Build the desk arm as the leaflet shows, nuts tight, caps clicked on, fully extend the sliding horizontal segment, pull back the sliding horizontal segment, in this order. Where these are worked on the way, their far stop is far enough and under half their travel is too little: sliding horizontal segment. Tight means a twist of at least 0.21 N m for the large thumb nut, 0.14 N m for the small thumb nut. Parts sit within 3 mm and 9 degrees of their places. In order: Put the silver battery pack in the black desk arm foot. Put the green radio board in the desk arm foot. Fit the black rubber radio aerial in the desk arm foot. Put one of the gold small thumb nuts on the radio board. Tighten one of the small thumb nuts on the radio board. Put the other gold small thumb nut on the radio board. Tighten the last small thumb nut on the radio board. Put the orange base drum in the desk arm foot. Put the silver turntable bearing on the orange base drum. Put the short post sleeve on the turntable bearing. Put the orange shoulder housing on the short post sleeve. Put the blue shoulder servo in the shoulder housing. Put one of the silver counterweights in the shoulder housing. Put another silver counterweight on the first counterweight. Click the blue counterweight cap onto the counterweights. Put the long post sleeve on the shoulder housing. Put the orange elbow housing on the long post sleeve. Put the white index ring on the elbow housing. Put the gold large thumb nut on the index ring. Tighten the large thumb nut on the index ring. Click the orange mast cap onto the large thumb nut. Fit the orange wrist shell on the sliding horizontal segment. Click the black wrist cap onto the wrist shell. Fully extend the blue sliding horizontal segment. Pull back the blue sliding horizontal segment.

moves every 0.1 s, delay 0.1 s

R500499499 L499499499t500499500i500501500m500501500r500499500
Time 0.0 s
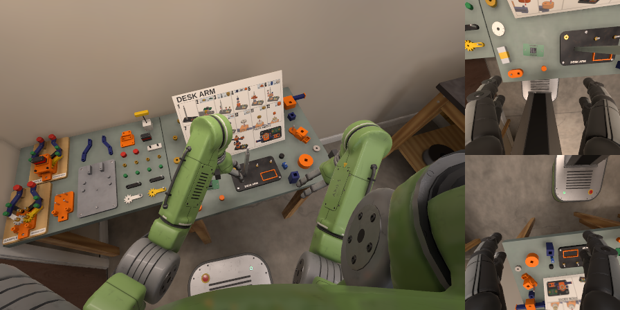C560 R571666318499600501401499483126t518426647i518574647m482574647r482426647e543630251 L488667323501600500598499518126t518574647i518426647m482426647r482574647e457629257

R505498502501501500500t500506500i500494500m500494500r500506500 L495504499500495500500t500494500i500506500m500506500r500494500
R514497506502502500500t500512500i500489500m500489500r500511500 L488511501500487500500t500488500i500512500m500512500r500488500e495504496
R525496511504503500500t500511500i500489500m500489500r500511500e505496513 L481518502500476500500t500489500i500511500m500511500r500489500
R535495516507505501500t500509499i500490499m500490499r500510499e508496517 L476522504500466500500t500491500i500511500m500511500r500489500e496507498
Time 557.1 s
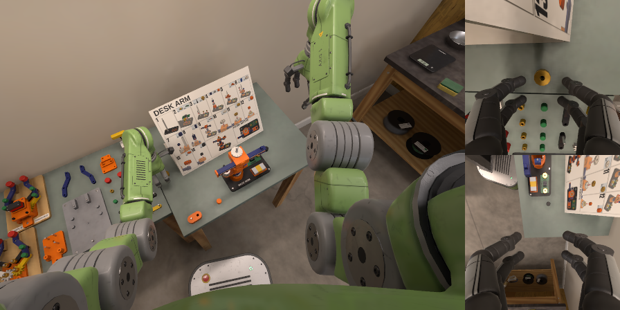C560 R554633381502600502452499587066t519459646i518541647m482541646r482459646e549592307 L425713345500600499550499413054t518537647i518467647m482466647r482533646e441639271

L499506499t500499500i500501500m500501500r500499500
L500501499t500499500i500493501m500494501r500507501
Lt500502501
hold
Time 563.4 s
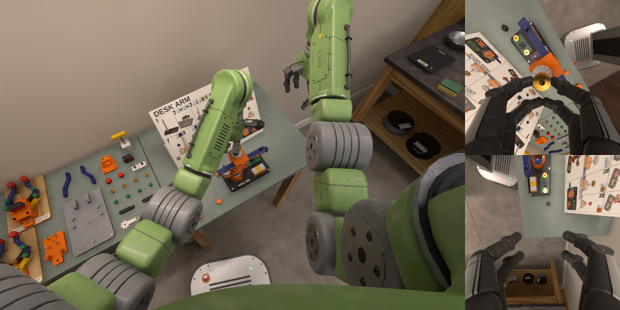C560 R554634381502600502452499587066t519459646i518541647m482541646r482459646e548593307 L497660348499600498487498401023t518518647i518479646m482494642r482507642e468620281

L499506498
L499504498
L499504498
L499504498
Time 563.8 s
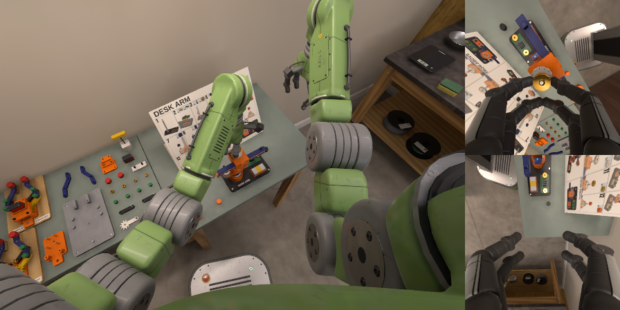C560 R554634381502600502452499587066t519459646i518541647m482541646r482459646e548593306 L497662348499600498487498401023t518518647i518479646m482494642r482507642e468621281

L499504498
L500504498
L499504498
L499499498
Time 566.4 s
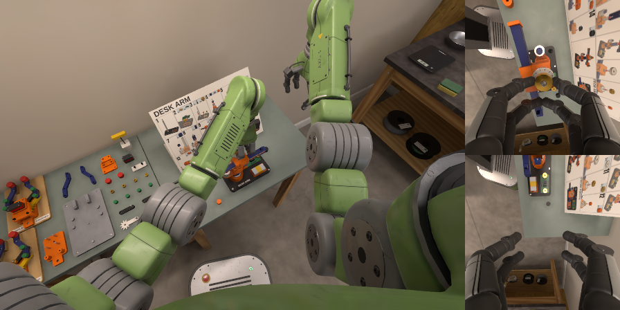C560 R554634381502600502452499587066t519459646i518541647m482541646r482459646e548593306 L508663349500600502491498600023t518521647i518482646m482494642r482506642e471611279

L498500488499560500500
L496499488499559499500
L494499489500559499500t500486495i500514495m500502499r500498499
L493500491500559500500i500513495
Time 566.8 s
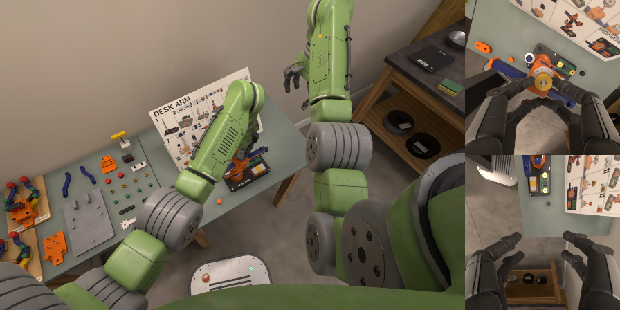C560 R554634381502600502452499587066t519459646i518541647m482541646r482459646e548593306 L507663344502600501568498573024t519521647i518481646m482494642r482507642e469609275

L492500492500560500500t500487495m500501499r500499499
L491499494499560500500
L490499496499559500500
L490499498500558500500t499486495i500516494m500503499r500497499
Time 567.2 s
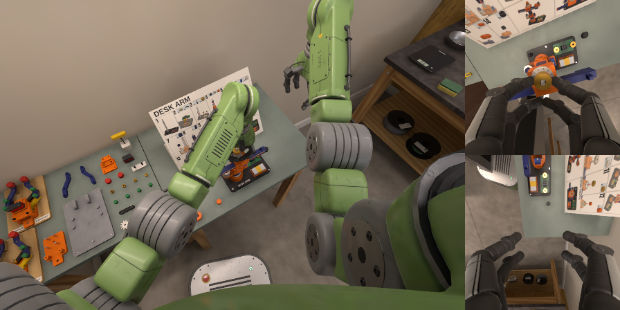C560 R554634381502600502452499587066t519459646i518541647m482541646r482459646e548593306 L503663342502600499600498499024t519520646i518480646m482494642r482507642e467606274

L491499499500553500500t499486495i500519493m500505498r500495498
L493499500500544500500t499486495
L496499499500526500500
L498499498500510500500t500487495i500519493m500503498
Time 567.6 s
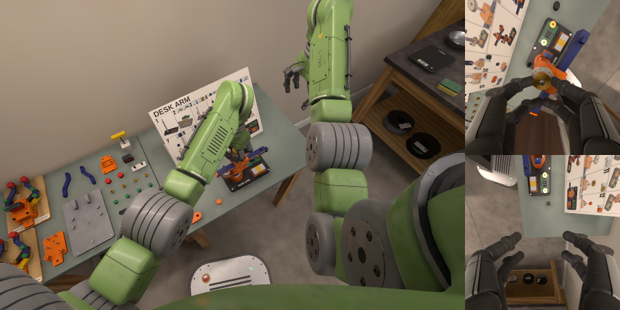C560 R554634381502600502452499587066t519459646i518541647m482541646r482459646e548593306 L500663343501600498577498436023t519518646i518479646m482494642r482507642e466603274

Lt500488496i500518494m500502499r500497499
Lt500489496i500517494r500498499
Lt499492497i500513496m500501500r500499500
L499500497500496500500t500497499i500505499
L500500498500489500500t500501500i500500499m500500499r500501500
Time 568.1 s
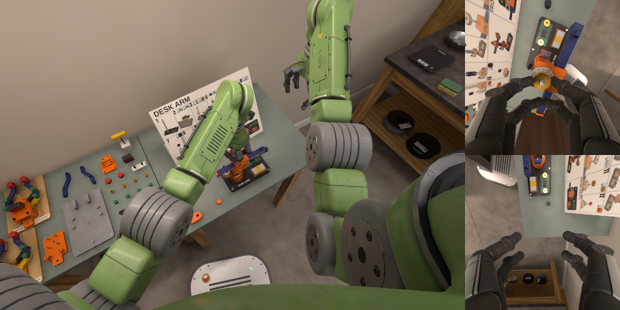C560 R554634381502600502452499587066t519459646i518541647m482541646r482459646e548593306 L500663343500600498574499433024t519518646i518478647m482494642r482507642e466603274

L503500496500470500500t500501500i500499500m500499500
L506499495500452500500t500502500i500499500m500498500r500502500
L508499496500442500500t500502500i500498500m500497500r500503500
L508499499500439500500t500504500i500496500m500496500r500504500
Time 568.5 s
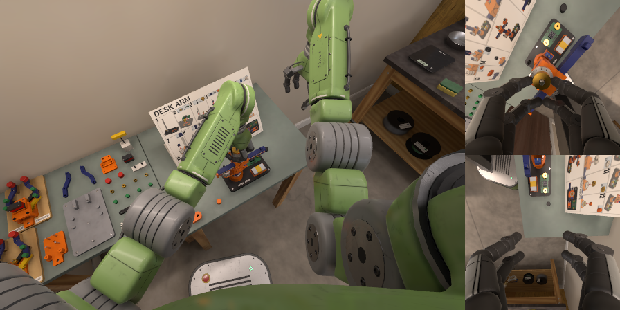C560 R554634381502600502452499587066t519459646i518541647m482541646r482459646e548593307 L502663342501600499597499476029t519521647i518476647m482492642r482509642e467606275

L508499501500439500500t500503500i500497500m500492502r500507502e504506504
L508499503500439500500i500501500m500489503r500510503
L507499504501440500500i500502500m500490503r500510503
L505499505501439500500m500492502r500508502
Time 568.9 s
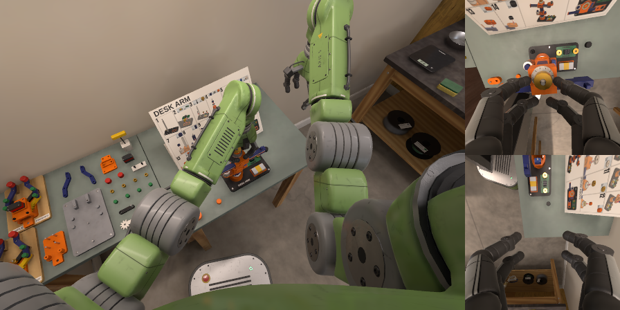C560 R554634381502600502452499587066t519459646i518541647m482541646r482459646e548593307 L507663344502600500581499558034t519524647i518474647m482483644r482517644e469609277

L504499505500439500500m500495502
L502499507500439500500r500503501
L501499508501440500500
L499499508501440500500m500499500
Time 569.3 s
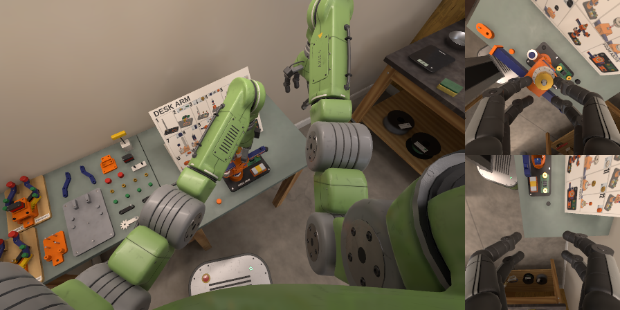C560 R554634381502600502452499587066t519459646i518541647m482541646r482459646e548593307 L508663348501600501508499600033t519524647i518475647m482477646r482524646e471612280

L496499507500439500500
L494499506500439499500
L492499505501439500500
L491499504501439500500
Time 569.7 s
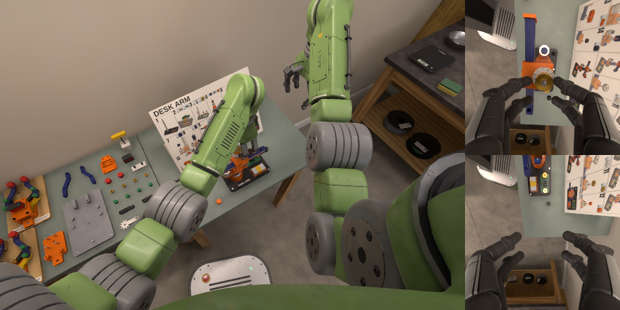C560 R553634381502600502452499587066t519459646i518541647m482541646r482459646e548593306 L506663352500600502430499571033t519525647i518476647m482476646r482524646e471615282

L491499503500440500500e498503504
L490500500500440500500
L490500498500439500500
L490499496500439500500
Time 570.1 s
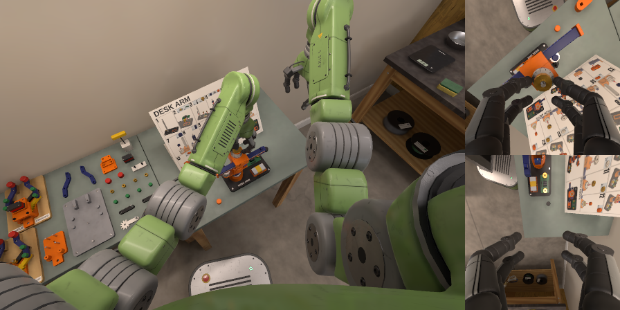C560 R554634381502600502452499587066t519459646i518541647m482541646r482459646e548593307 L502663353498600501400498494033t519525647i518476647m482476646r482524646e470618283

L491499495500439500500
L492500493500439500500
L493500492500440500500
L495499491500441500500
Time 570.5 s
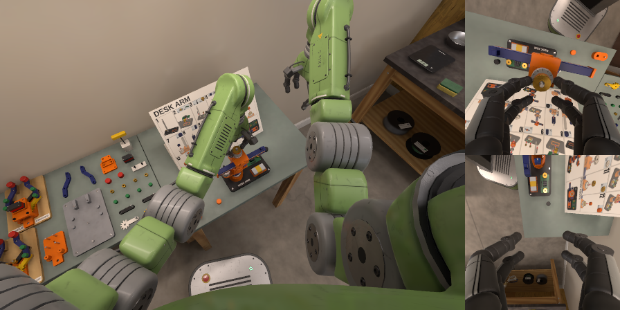C560 R554634381502600502452499587066t519459646i518541647m482541646r482459646e548593307 L498664350498600499440498420033t519525647i518476647m482476646r482524646e469622282

L497499491500447500500
L499499492500456500500
L500500495500474500500
L500499497500490500500
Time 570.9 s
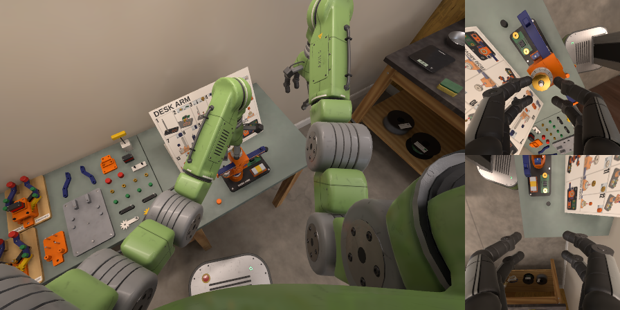C560 R554634381502600502452499587066t519459646i518541647m482541646r482459646e548593307 L497663347499600498506498400033t519525647i518475647m482476646r482524646e468625281

hold
L499499498500500500500
Lt500497500i500503500m500502500r500498500
L499499500500501500500t500495500i500505500m500505500r500496500
L498498501500502500500t500495500i500501500r500496500
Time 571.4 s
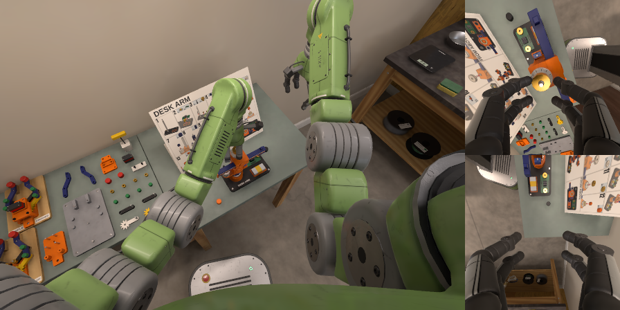C560 R554634381502600502452499587066t519459646i518541647m482541646r482459646e548593306 L498664346499600498509498400031t519523647i518476647m482477646r482523646e468625281

L498498501500503500500t500495500m500505500r500496500
L498499500500504500500t500498499i500503499m500501500r500499500
L499499500500506500500t499488496i500518494m500514495r500486495
L499499501500512500500t499479490i500531486m500527487r500473487
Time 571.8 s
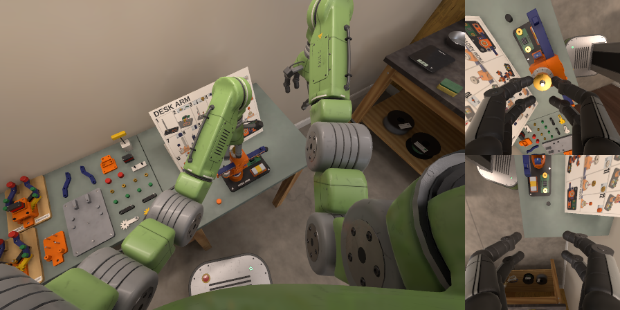C560 R554634381502600502452499587066t519459646i518541647m482541646r482459646e548593307 L497663347499600498505498400027t519521647i518478647m482482646r482519646e468624282

L499499504501530500500t500474487i500536481m500531483r500469483
L500498506501548500500t500477489i500532485m500517491r500483491
L501498507500558500500t500480491i500528487m500512494r500488494
L503498507500560500500t499482492i500526489m500510495r500490496
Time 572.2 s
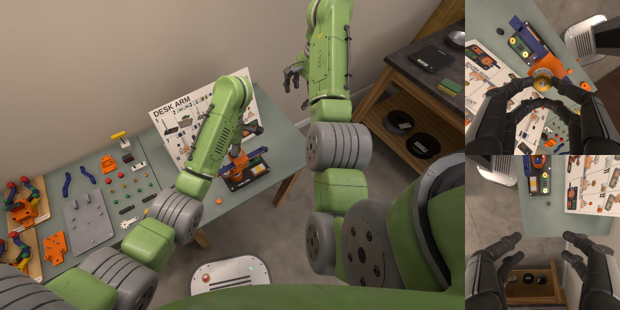C560 R553634381502600502452499587066t519459646i518541647m482541646r482459646e548593307 L497663350498600499458498409023t519519646i518480646m482495641r482506641e469622283

L505498507500561499500t499483493i500524490m500508496r500492497
L507498505500561499500t499484494i500523491m500507497r500493497
L508498503501561499500t500484494i500522491m500506497r500493497
L508498502501561500500i500521492r500494497
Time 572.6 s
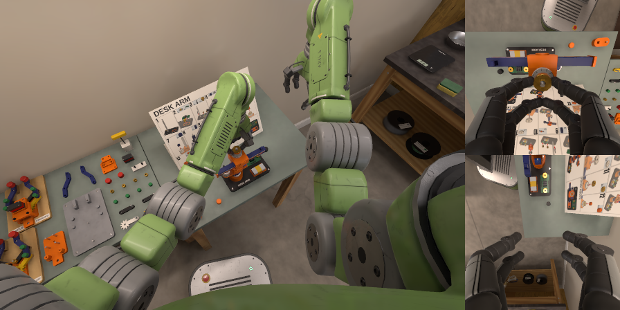C560 R553634381502600502452499587066t519459646i518541647m482541646r482459646e548593307 L500664353498600500404498473023t519520646i518480646m482495641r482506641e470618284

L508498500501561500500t500485494i500520492m500505497
L508498497500560500500i500520493m500505498r500495498
L507498495500560500500m500504498r500496498
L506498493500561499500
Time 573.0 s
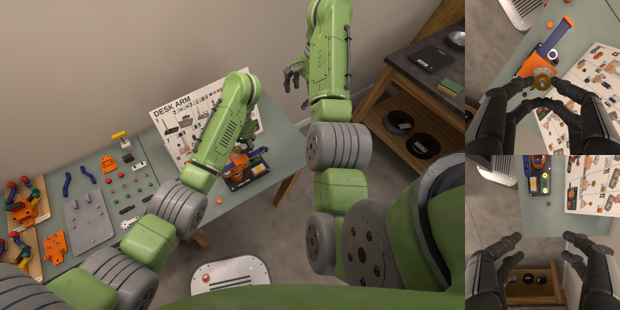C560 R554634381502600502452499587066t519459646i518541647m482541646r482459646e548593307 L505664353499600501416498554024t519519646i518480646m482494642r482506641e472616283

L505498492500561499500i500520492
L504499490500561500500
L502499489500561500500t499487495
L500498489500561500500
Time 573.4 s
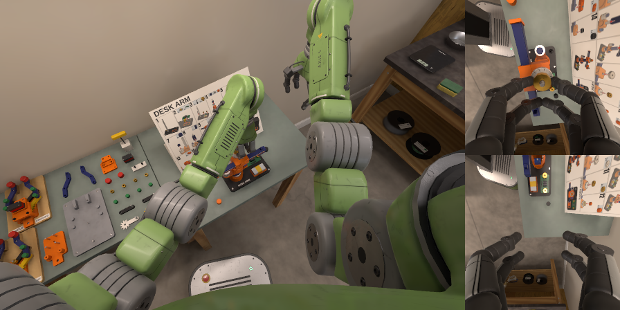C560 R554634381502600502452499587066t519459646i518541647m482541646r482459646e548593307 L508664350500600502486498599024t519519646i518480646m482494642r482506641e471614280

L498498489500560500500
L496499490500560500500
L494498491500560500500
L492498492500561500500
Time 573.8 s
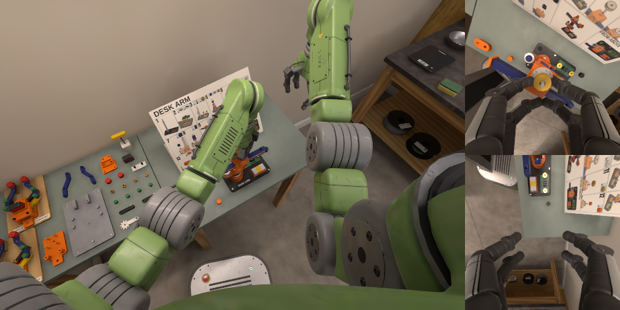C560 R554634381502600502452499587066t519459646i518541647m482541646r482459646e548593306 L507664345502600501566499575024t518520646i518480646m482494642r482506641e470611277

L491498494500560500500
L490498496500560500500
L490498498500560500500
L490498499500559500500
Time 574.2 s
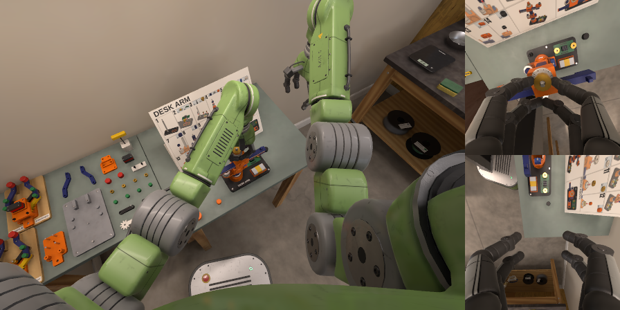C560 R554634381502600502452499587066t519459646i518541647m482541646r482459646e548593306 L503663343502600499600498500024t518520646i518480646m482494642r482506641e467608275

L491498501500553500500
L493498502500544500500
L495498501500527500500t500485494i499520492
hold
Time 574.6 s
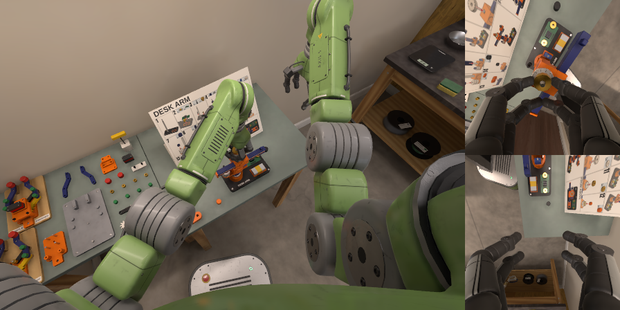C560 R553634381502600502452499587066t519459646i518541647m482541646r482459646e548593306 L500663344501600498577498436024t518520646i518480646m482494642r482506641e467605276

hold
hold
L499498498501496500500t500493498i499510497m500502499r500498499
L500498498501488500500t499500500i500501500m500501500r500499500
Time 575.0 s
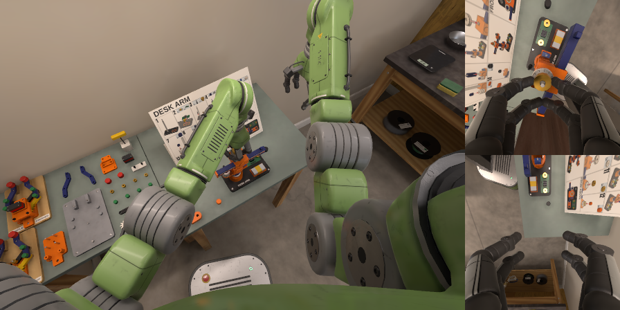C560 R553634381502600502452499587066t519459646i518541647m482541646r482459646e548593306 L500663344500600498574498433024t519520646i518480646m482494642r482506641e466605276

L502498496500469500500t500501500i500499500m500499500r500501500
L505498495500451500500t500501500i500498500m500498500r500502500
L508499496500442500500t501501500i500498500m500498500r500502500
L509500498501440500500t500502499i500497500m500497500r500503500
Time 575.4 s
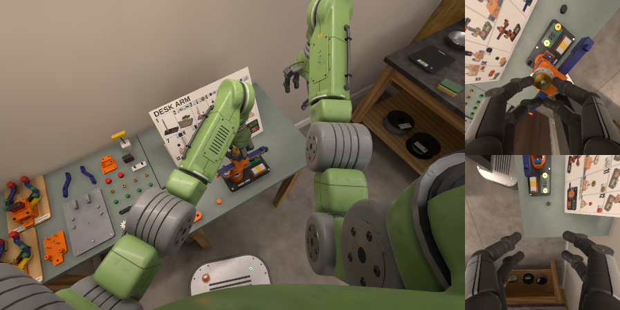C560 R554634381502600502452499587066t519459646i518541647m482541646r482459646e548593307 L502663343501600498597498476028t518523647i518478647m482492642r482508642e468608276

L509500500500439500500t500503499m500497500r500503500
L507500502500439500500t500501500m500491502r500509502
L506500503500439500500m500489503r500511503
L506500505501439500500m500490504r500510504
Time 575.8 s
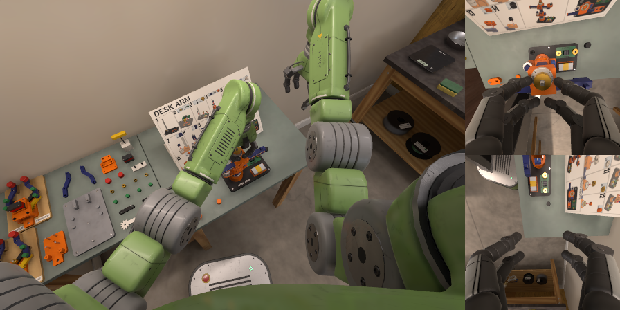C560 R554634381502600502452499587066t519459646i518541647m482541646r482459646e548593307 L506663345502600500581499558033t519525647i518476647m482486643r482514643e469612278

L504499506501439500500m500493503r500507503
L502499507500439500500m500496502
L501499507500440499500m500497501r500503501
L499500508500440500500m500498500
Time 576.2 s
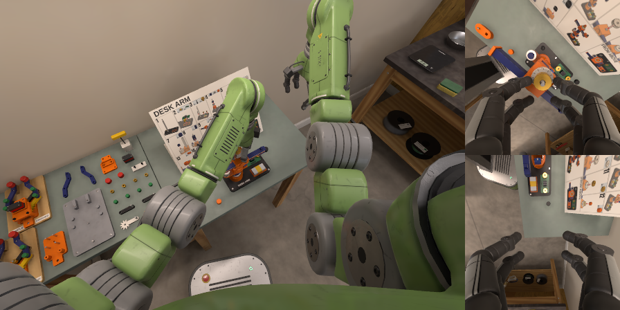C560 R554634381502600502452499587066t519459646i518541647m482541646r482459646e548593307 L508663349501600501509499600033t519524647i518476647m482477647r482523646e471615281

L496500508500439500500
L494499507501439500500
L493499505501439500500
L492499504500439500500
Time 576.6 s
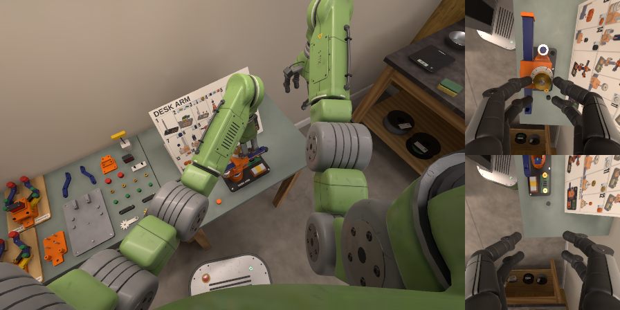C560 R553634381502600502452499587066t519459646i518541647m482541646r482459646e548593306 L506663353499600502430498572033t519524647i518476647m482476647r482524647e472617283

L491499502500439500500
L490499501500440500500
L490500499500440500500
L490499497500439500500
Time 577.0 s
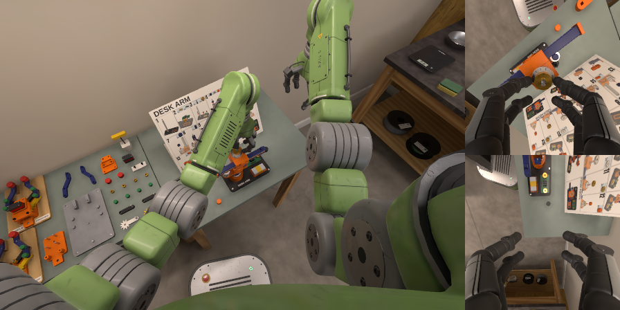C560 R554634381502600502452499587066t519459646i518541647m482541646r482459646e548593306 L502663354498600501400498494033t519524647i518476647m482476647r482524647e471620285

L490499494500439500500
L491499492500439500500
L493499491500440500500
L495499491500441500500
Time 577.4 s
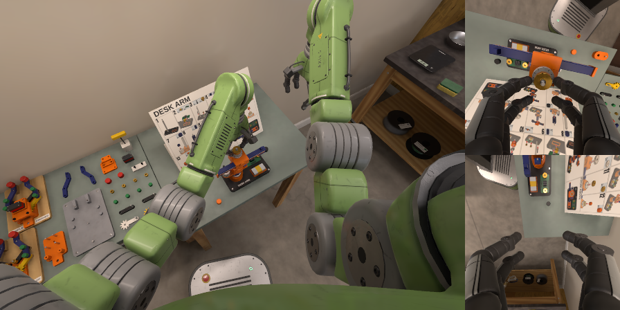C560 R554634381502600502452499587066t519459646i518541647m482541646r482459646e548593306 L498663351498600499440498420033t519524647i518476647m482476647r482524647e469624283

L497499491500447500500
L498499492500456500500
L499499495500473500500
hold
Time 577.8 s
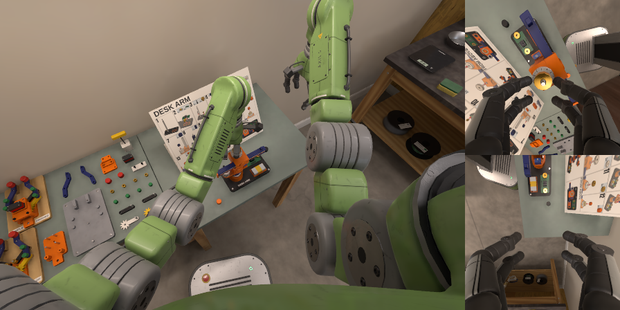C560 R554634381502600502452499587066t519459646i518541647m482541646r482459646e548593307 L497663347499600498506498400033t519524647i518476647m482476647r482524647e468626282

hold
L499500498
Lt500497500i500503500m500503500r500497500
L499499498500501500500t500494500i500505500m500505500r500495500
L499499498500502500500i500505500r500495500
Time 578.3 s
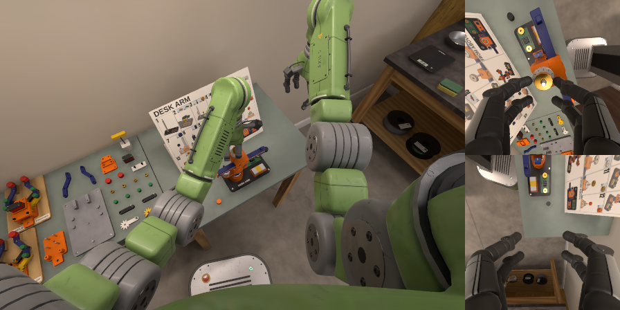C560 R554634381502600502452499587066t519459646i518541647m482541646r482459646e548593307 L497664347499600498509498400030t519523647i518477647m482477646r482523647e468626282

L499499499500503500500t500500499i500505500m500505500r500495500
L499499499500504500500t500493497i500509497m500507497r500492497
L499499500500506500500t500483494i500522491m500520492r500480491
L499499500500512500500t500475489i500533483m500529485r500471484
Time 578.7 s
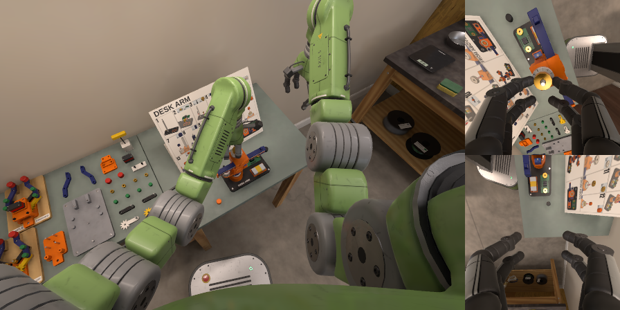C560 R554634381502600502452499587066t519459646i518541647m482541646r482459646e548593307 L497663347499600498505498400025t519521646i518480647m482485645r482515645e468626282

L499499503500530500500m500523488r500478488
L501499506500548500500t500477490i500531485m500515492r500485493
L502499507500558500500t500480492i500528488m500512495r500488495
L504498506501560499500t500481493i500526489m500510496r500490496
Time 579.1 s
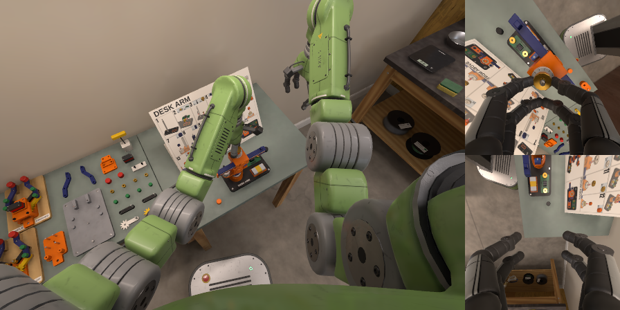C560 R554634381502600502452499587066t519459646i518541647m482541646r482459646e548593307 L497664350498600498457498410023t519519646i518480646m482494641r482505641e469624284

L506499505500560499500t499483494i500525490m500509496r500491496
L507499503500560500500t499484494i500523491m500507497r500493497
L508499501500560500500t500486495i500520492m500505498r500495498
L508499499501560500500t500487496i500518493m500503499r500497499
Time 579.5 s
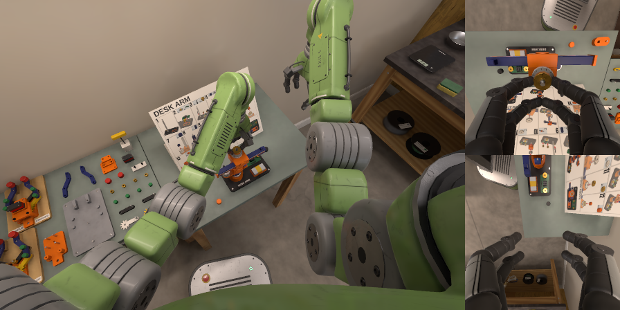C560 R554634381502600502452499587066t519459646i518541647m482541646r482459646e548593306 L500664353498600500404498473023t518519647i518480647m482494642r482505642e471620285

L508499497500560499500t500488496i500517494m500502499r500499499
L507499495500561500500t500489497i500515495m500501500r500499500
L507499494500561500500t500490496i500514495m500499500r500501500
L506499493500560500500t500491497i500513496r500501501
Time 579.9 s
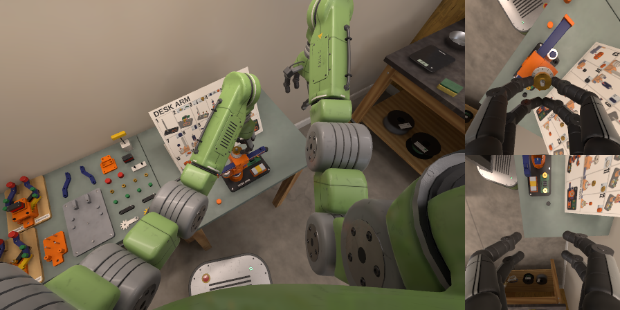C560 R553634381502600502452499587066t519459646i518541647m482541646r482459646e548593306 L505664353499600502417498555024t518519647i518480647m482493643r482507642e472618283

L504499491500560499500t500492497i500512496m500498501r500502501
L502499489500560499500m500498501r500502501
L501499489500560500500
L499499489500560500500
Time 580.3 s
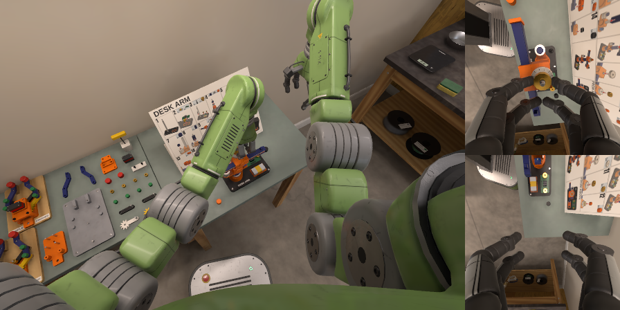C560 R553634381502600502452499587066t519459646i518541647m482541646r482459646e548593306 L508663350501600502486499599024t518520647i518480647m482491644r482509643e471616281

L496499489500560500500t500490497i500513496m500501500r500499500
L494500490500560500500i500514495m500502499r500498499
L493500491500560500500
L492499493500561500500
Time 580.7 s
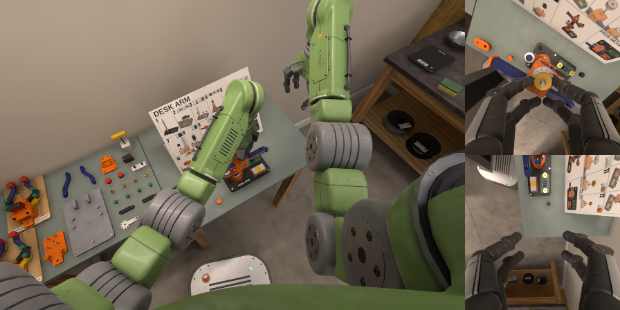C560 R553634381502600502452499587066t519459646i518541647m482541646r482459646e548593307 L507664345502600501566498575024t519520647i518480647m482492643r482508643e469614277

L491499494500561500500i500512496m500499500r500501500
L490499496500560500500
L490499499500560500500t500491497
L490499501500559500500
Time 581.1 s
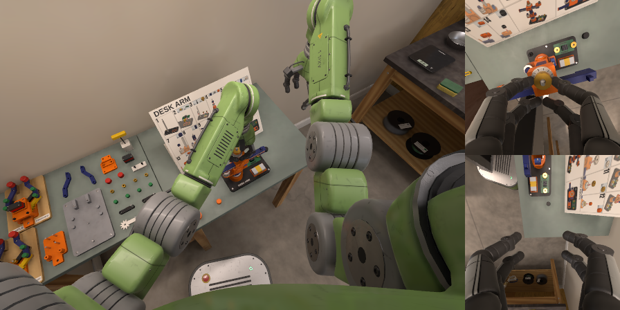C560 R554634381502600502452499587066t519459646i518541647m482541646r482459646e548593307 L503664343502600499600498500024t519520647i518480647m482491643r482508643e468611275

L492499501500553500500t500490497i500513496m500501500r500499500
L494499502500544500500
L496499501500527500500
hold
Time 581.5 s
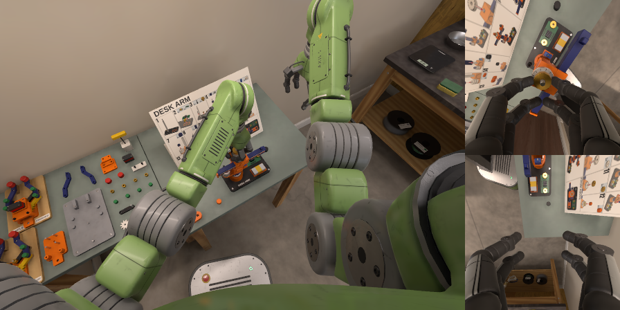C560 R554634381502600502452499587066t519459646i518541647m482541646r482459646e548593307 L500664344501600498577498436024t519520647i518480647m482492643r482508643e467608276

Lt500491497i500512496m500499500r500501500
Lt500492497i500511496m500498500r500502500
Lt500494498i500508497
L500499498500496500500t500498499i500503499m500500501r500500501
L500499498500489500500t500501500i500500501m500501500r500499500
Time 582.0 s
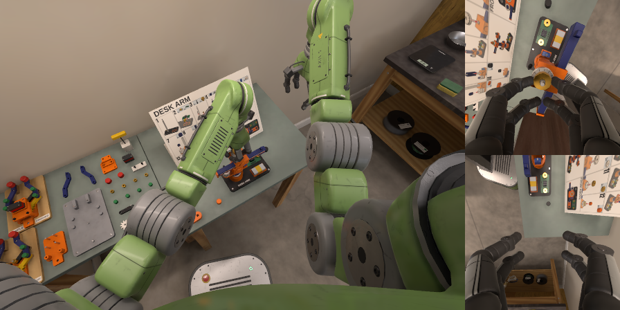C560 R554634381502600502452499587066t519459646i518541647m482541646r482459646e548593307 L500664344500600498574498433025t519520647i518479647m482490643r482509643e467608276

L503499496500470500500t500501500i500499500m500500499r500500499
L505499496500452500500t500502500i500499500m500498500r500502500
L508500496501442500500t500502500i500498499m500497500r500503500
L509500498501440500500t500505499i500496499m500492501r500508501
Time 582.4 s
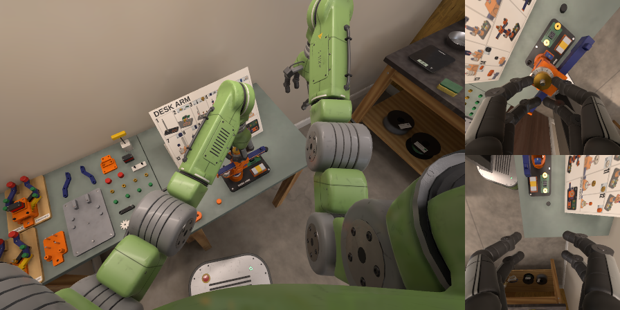C560 R554634381502600502452499587066t519459646i518541647m482541646r482459646e548593307 L502663343501600498597498476029t519523647i518477647m482490643r482509643e468611276

L509499500500439500500t500503499i500497499m500490502r500511502
L507499502500439500500t500501500i500499500m500490503r500511503
L506499504500439500500t500499500m500493502
L505500505500439500500m500495501r500504501
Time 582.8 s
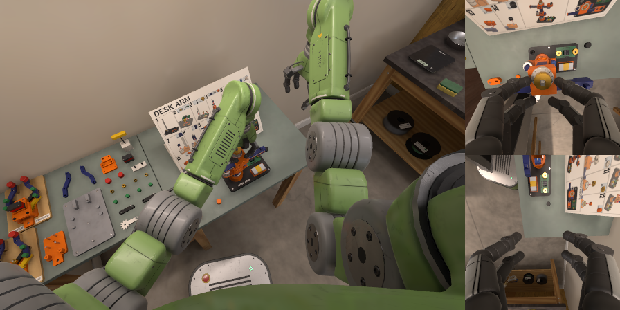C560 R554634381502600502452499587066t519459646i518541647m482541646r482459646e548593307 L506664344502600500581499558035t519526647i518475646m482479646r482521645e470615278

L505499507500439500500t500499500i500501500m500497501r500502501
L503499507501439500500r500502501
L501499508501439500500
L498500508500439500500
